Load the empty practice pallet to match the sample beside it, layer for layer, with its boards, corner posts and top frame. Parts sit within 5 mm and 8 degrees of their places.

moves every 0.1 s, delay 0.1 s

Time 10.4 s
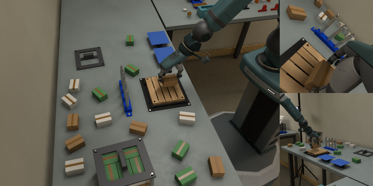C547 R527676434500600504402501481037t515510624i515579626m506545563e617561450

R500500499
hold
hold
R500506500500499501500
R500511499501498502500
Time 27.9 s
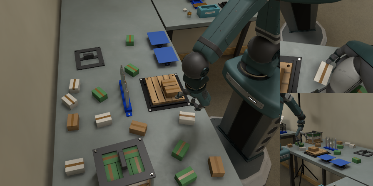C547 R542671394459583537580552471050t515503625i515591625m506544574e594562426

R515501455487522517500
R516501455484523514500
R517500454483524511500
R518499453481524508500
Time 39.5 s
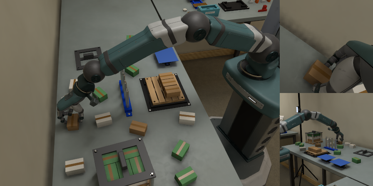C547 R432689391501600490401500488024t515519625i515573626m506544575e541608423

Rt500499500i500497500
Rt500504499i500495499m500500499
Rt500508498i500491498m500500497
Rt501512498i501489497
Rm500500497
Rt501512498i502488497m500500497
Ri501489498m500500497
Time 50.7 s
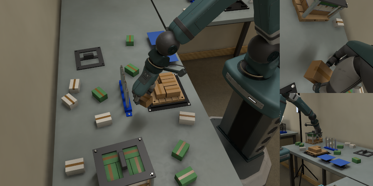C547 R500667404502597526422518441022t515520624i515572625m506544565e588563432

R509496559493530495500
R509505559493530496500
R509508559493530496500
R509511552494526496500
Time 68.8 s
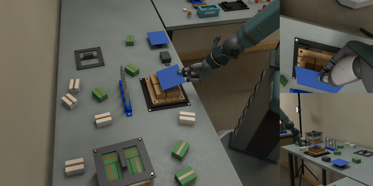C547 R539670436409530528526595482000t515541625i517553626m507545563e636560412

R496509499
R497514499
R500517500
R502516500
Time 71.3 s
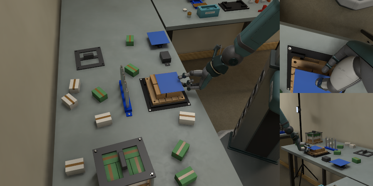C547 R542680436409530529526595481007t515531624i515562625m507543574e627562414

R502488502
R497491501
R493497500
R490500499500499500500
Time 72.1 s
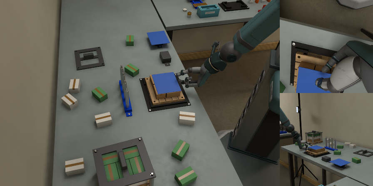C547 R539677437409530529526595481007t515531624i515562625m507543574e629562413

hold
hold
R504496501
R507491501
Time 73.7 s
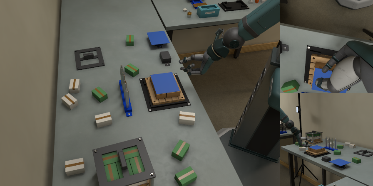C547 R543667450411530535525595480007t515531624i515562625m507543574e640560418

B454503434
R500499500500500500500 B451503429
B450503429
B452503433
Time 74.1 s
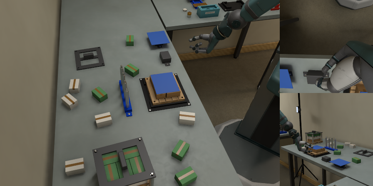C547 R560667490420530551520595476007t515531624i515562625m507543574e649560440

R501500500 B458503439
B465502450
B473501464
B483501478
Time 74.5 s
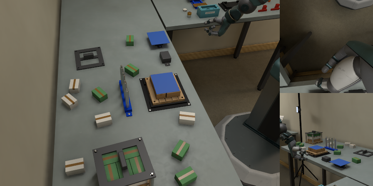C547 R584667524431530565515595472007t515531624i515562625m507543574e661560458

R499500499
B506501500
B518501502
B530500501
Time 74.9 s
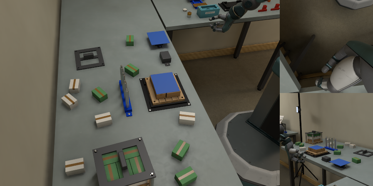C547 R589667530433530568514595472007t515531624i515562625m507543574e664560461

B540500500
B548500503
B555501504
B561501504
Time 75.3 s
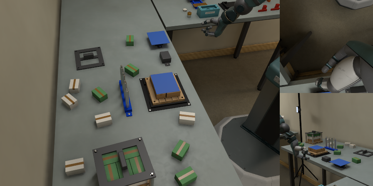C547 R576667518432530567514595472007t515531624i515562625m507543574e651560450

B564500503
B565500503
R500500500 B564500506
B560501506
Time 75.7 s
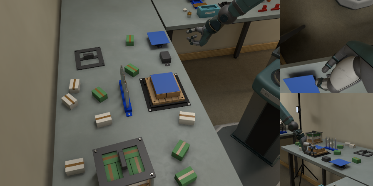C547 R554667499432530566515595472007t515531624i515562625m507543574e630560432

B554500505
B547500502
B539500503
B528500503
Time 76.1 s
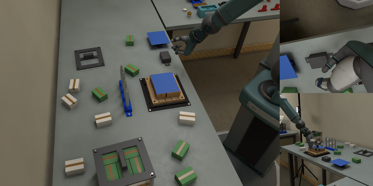C547 R534667481431530565515595472007t515531624i515562625m507543574e612560416

B516500502
hold
hold
hold
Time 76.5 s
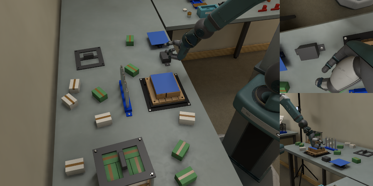C547 R528667476431530565515595472007t515531624i515562625m507543574e606560410

hold
hold
hold
R487496495495505503500t500497500i500503500
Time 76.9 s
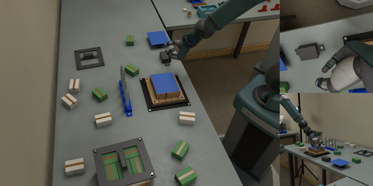C547 R528667476430530565515595472007t515531624i515562625m507543574e606560410

R473492489490510507500t500485500i500515500
R460488484486515510500t500482500i500518500
R451484481482519512500
R446483479480521511500
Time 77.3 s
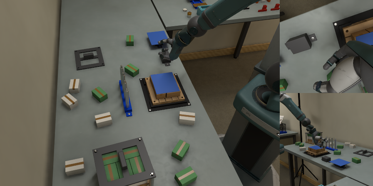C547 R518664472437533570502591459025t515519625i515575625m507543574e603560411

R445482478479521511500
R447481479480522510500
R448482479480523510500
R448488479479523509500
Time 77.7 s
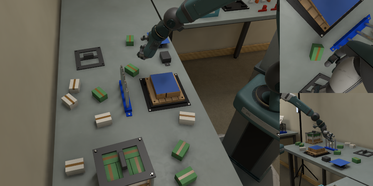C547 R496657465455547576471573438034t515513624i515581625m507543574e593563412

R449495480479523508500
R450505481480524508500
R451513482480524508500
R451516482480524507500
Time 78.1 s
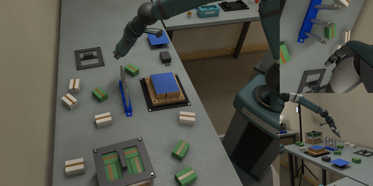C547 R475655457475566571439547436035t515513624i515581625m507543574e579569414

R451516482480524507500
R453517484480525507500
R454518484480525507500
R454518485480525507500
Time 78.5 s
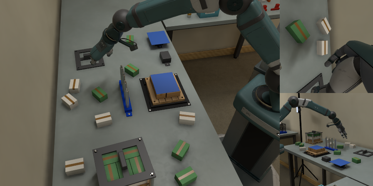C547 R455663450493584554415523453035t515513624i515581625m507543574e562582416

R455518486481525506500
R456518486481524506500
R458518487482523506500
R467518491485519505500
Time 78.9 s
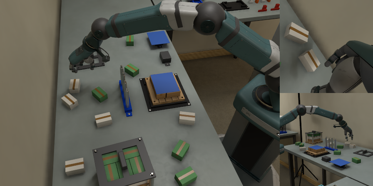C547 R435671443501596528401506485035t515513624i515581625m507543574e547600417

R477517494490513504500
R488510497495506502500
R496504499
R500500500500500501500
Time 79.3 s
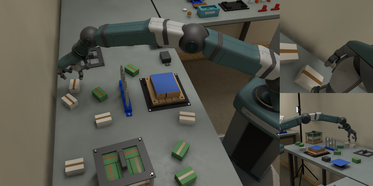C547 R425678440501599512400501505035t515513624i515581625m507543574e540616417

hold
hold
R499510500
R500519500
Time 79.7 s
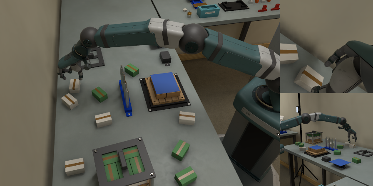C547 R425678440500599512400500505035t515513624i515581625m507543574e540616417

R500521500
R500517501t500506500i500495500
R500513500
R500509500t500505500i500495500
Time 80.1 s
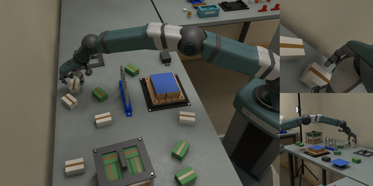C547 R425686440500599512400500505033t515514624i515580625m507543574e539619418

R500506500t500504500i500495500
R500503500t500504500i500495500
Ri500496500
Rt500501500i500496500
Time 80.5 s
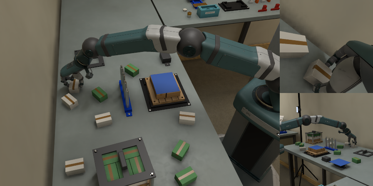C547 R425689440500599512400500505024t515520624i515573625m507543574e539620418

Rt500502500i500497500
Rt501507499i501494499m500500498
R501501500t501512498i501490498m500500497
Rt501511498m500500497
R500500500t501512498i501488498m500500497
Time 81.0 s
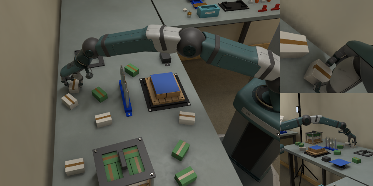C547 R425689440500599512400500505021t515521624i515571625m507543571e539620418

Rm500500497
Rm500500497
R500498500m500500497
R501487500499501500500
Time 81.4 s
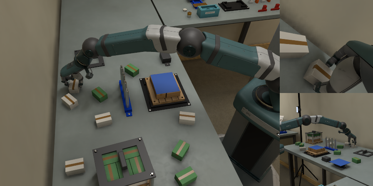C547 R425689440500599512400500505021t515521624i515571626m507543568e539620418

R502474500498502499500m500500497
R510469500495506497500
R518471501491512495500
R527473501487519493500m500501498
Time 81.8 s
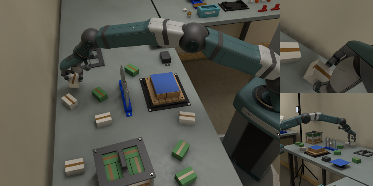C547 R428678439504600506401503512021t515521624i515571626m507543564e540615418

R533474500484524491500
R535474500484526489500
R535474501485527489500
R535475501486528489500
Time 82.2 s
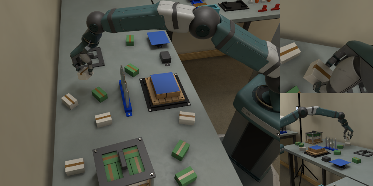C547 R442667439514597480413522544021t515522624i515571626m507544563e546602418

R536475501487528488500
R537475500489528488500
R537475500490528488500
R538475500491529488500
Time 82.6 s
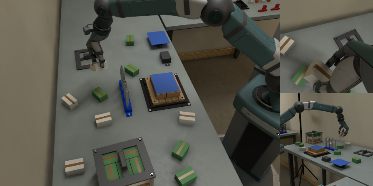C547 R458656437515589456443544569021t515522624i515571626m507544563e554591419

R538478499492529487500
R538488498493529486500
R538498498495529486500
R538503498496529486500
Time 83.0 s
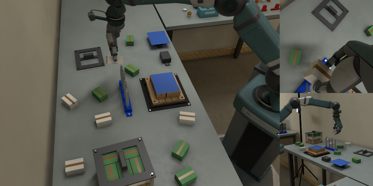C547 R474649436507581441486559580021t515522624i515571626m507544563e562582418

R539504498497529486500
R538506497499529485500
R538508496500529484500
R539511495501528484500
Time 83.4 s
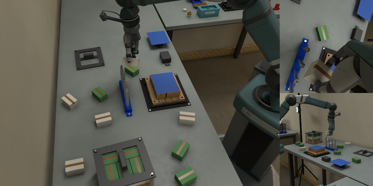C547 R491651435496578438534559573021t515522624i515571626m507544563e569576417

R539513494503528484500t500511498m500501500
R538513493504528483500
R538513493505527482500
R538513493507526482500
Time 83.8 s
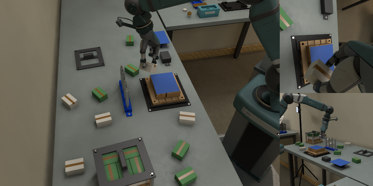C547 R508656433490583445574543552021t515522624i515571626m507545563e574572416

R538513493508525481500
R537513493509524481500
R534513493510522481500
R526514494509517485500
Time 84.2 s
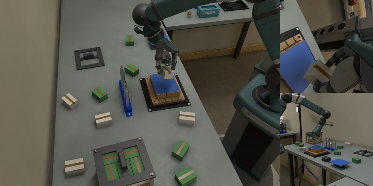C547 R525662431495591459596515523022t515522624i515571626m507545563e577571416

R518515496507512489500
R509510498
hold
R500500500500500499500
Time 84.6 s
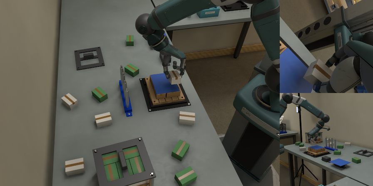C547 R532667430502594467600501509022t515522624i515571626m507545563e575571416

hold
hold
R500508500
R500515500499499499500
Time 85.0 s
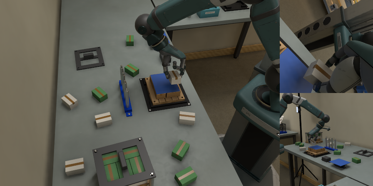C547 R532667430503594467600500509022t515522624i515571626m507545563e575572416

R500516499
R501513498
R501508497500499500500
R501505497
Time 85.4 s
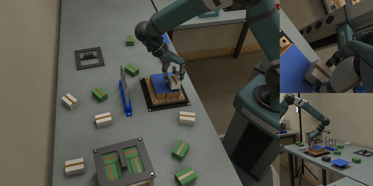C547 R532674429504594466599499510022t515522624i515571626m507545563e571574417

R500504499
R500502500t499508498i501491498
Rt500503500i500497500
Rt500499500i500501500
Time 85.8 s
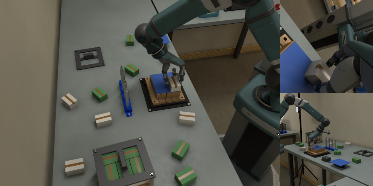C547 R532675429505594466599499510023t515521624i515571626m507545563e571574417

Rt500497500i500503500
Rt500495500i500505500
hold
Rt500499500m500499504
Rm500499506
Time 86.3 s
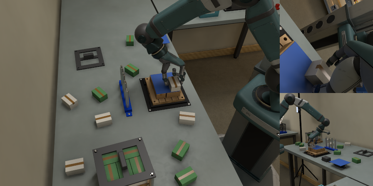C547 R532675429505594466599499510030t515516625i515576626m507545563e571574417

Rm500500506
Rm500500506
Rm500499505
hold
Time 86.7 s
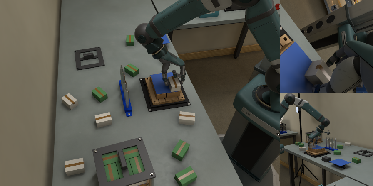C547 R532675429505594466599499510028t515517624i515576626m507544572e571574417

Rm499500502
R500498500
R500487500m500500501
R498475500499498501500t500495500i500505500
R492471500496493505500
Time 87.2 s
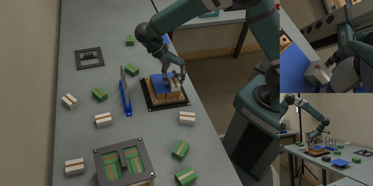C547 R532672429505594466599499510028t515517624i515577626m506544574e572574416

R484474500492488509500
R477481499490482513500
R472488499488477516500
R469490499488475516500
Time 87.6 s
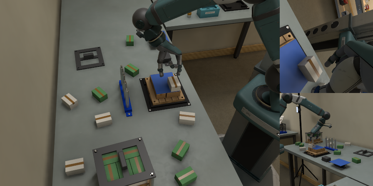C547 R525661428499590457595514527035t515512624i515581626m506544574e576571415

R468491499490475516500
R468492499491474516500
R469491499492473516500
R469491499493472515500
